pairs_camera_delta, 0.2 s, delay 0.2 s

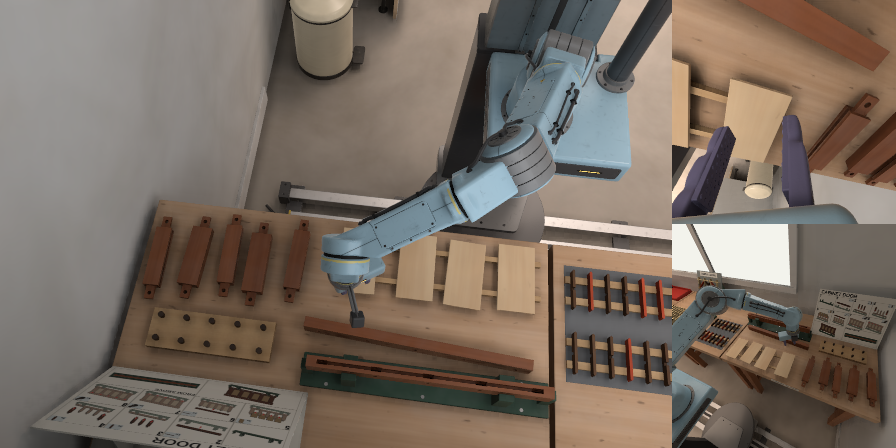R 20 131 1229, 2 41 91, -90 40 -17, 42. Base. Camera 1287, -2 -41 -91

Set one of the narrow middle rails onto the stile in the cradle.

position x=-60 y=-64 z=+40 rotation rx=+0.8 ry=+7.5 rz=+15.7 | base forward=+0 left=+0 turn_left=+0.0
